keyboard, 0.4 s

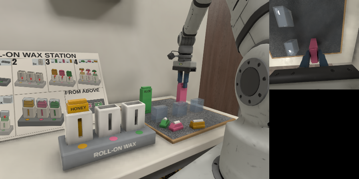R 247 143 804, 1 100 0, -53 0 85, 24. Camera 261, 1 21 98, 100 -3 0

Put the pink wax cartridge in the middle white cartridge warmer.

> r8 s1 x24
